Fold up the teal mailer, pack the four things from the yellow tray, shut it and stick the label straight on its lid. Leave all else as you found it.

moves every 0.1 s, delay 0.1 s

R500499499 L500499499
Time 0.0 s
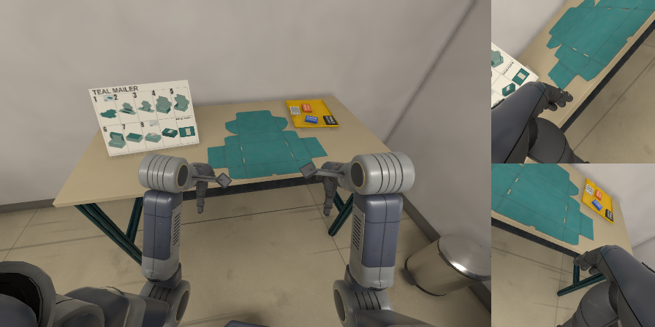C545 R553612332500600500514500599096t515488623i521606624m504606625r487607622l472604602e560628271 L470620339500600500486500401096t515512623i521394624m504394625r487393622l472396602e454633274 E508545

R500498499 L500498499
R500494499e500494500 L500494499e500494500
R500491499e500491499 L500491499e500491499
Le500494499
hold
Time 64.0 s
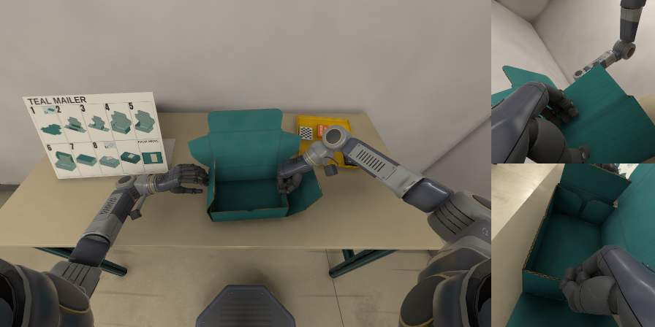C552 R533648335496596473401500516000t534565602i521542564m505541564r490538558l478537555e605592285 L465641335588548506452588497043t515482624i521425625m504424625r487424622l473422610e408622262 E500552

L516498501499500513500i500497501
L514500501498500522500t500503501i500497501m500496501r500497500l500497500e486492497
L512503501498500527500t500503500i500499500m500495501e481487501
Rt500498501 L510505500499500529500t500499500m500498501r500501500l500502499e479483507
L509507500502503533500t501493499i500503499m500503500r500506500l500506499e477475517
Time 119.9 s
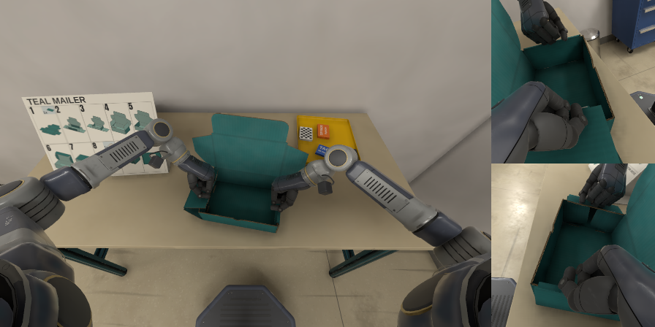C552 R525645316487591462407502536000t535565602i521542563m505541564r490537559l478538555e607602271 L465644327498592460400498501000t535435602i521458564m505460564r490462558l478463555e395588290 E500552

R500512499 L498515499
R501515499499500499500 L497518499
R501517499 L496520500t499500501
R502518499 L495521500
R503517499 L494521500t498501502
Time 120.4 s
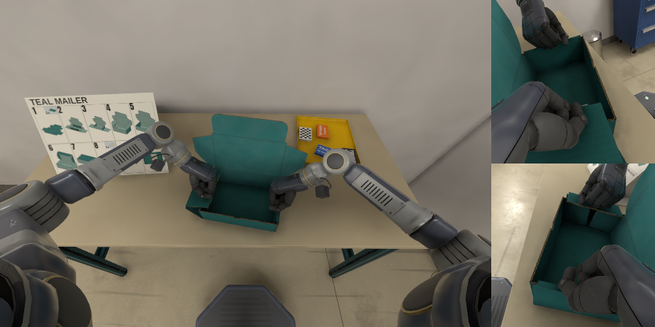C552 R524647319487593466407500536000t535565602i521542563m505541564r490538557l478538554e606604272 L467646330501593464400501502000t535434601i521458564m505460564r490463558l478463555e396590292 E500552

R503517499t499500500 Lm501501499
Rt498500500r499500503e500502500
R503513499l500499500 L494517500r500499501
R503507498 L494510500t497502503e501497504
R502498498r500500504 L494502500e500493504
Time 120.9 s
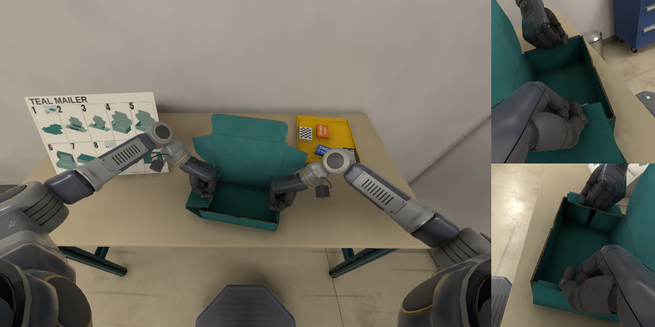C552 R524646318487593466407500536000t535566601i521542563m505541564r490538557l478537555e607603272 L466645330501593464400502502000t535434600i521458564m506460564r490463559l478463555e395590291 E500552

R502489498 L496493499e499491504
R505476499499502500500l500501500 L494479497498497503500t498502503m500499500
R512463497502503500500t500500499r500500499 L490465493501494501500t500500501
R527463494508505499500t500500499 L478463487508488500500t501499499r500500499
R545471493514508498500t500501500r500500498e522488455 L463470480514480500500e460490437
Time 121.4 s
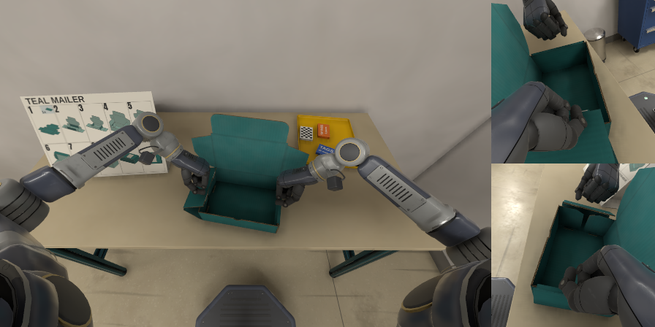C552 R529634316487593467408501539000t534565601i521542563m505541564r490538560l478538555e610599269 L462634326500593464400498495000t533436604i521458564m506460563r490462559l478463555e391584286 E500552

R556476493517510497500t500500501e519491441 L454475477518475499500e462494416
R559477493518510497500e510496436 L452477476519473499500t500499499e475500405
R554479495517509497500e502499442 L456479478517475499500e491503410
R545484497514507498500e497501455 L464483483514480499500e503505426
R530490499509505498500 L476490490509487500500
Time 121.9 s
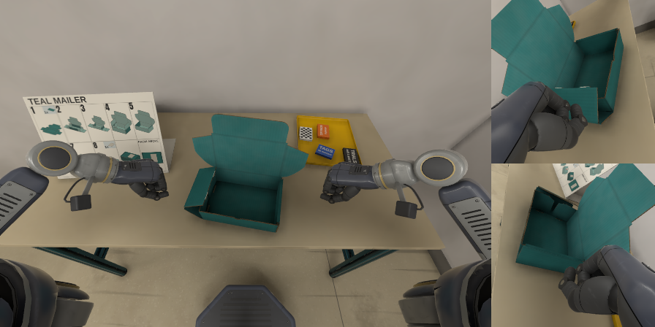C552 R559622315489599501416490554000t535565602i521542563m505541564r490538559l478538554e618596239 L438622317510599500413509451000t534435603i521458564m506460563r490462559l478463555e375583243 E500552

R513496500 L490497496504494500500
L498500500
hold
hold
R500500498
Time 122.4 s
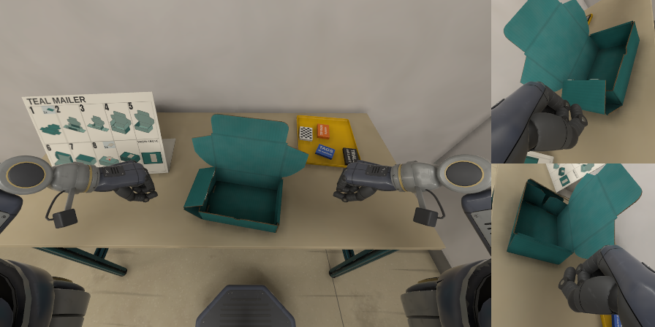C552 R564620315490599506418489556000t535565602i521542563m505541564r490538559l478538554e617596231 L434620315510599507418513444000t534435603i521458564m506460563r490462559l478463555e377585229 E500552

hold
R500500498 L500500497
hold
R499500499
hold
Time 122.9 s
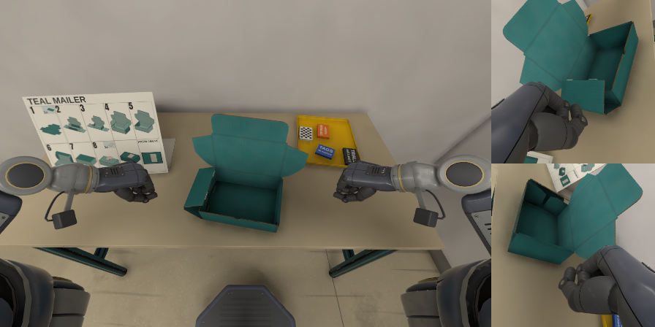C552 R564620315491599506418489556000t535565602i521542563m505541564r490538559l478538554e617596231 L434620315510599507418512445000t534435603i521458564m506460563r490462559l478463555e377585229 E500552

hold
hold
Lt500505505i500506511m499501505r500501501
Lt498522517i500501539m499499525r500505511l500502503
Lt493546524i501472559m499474553r499491545l501502527
Lt483562515i503433548m499441554r497458561l498479550
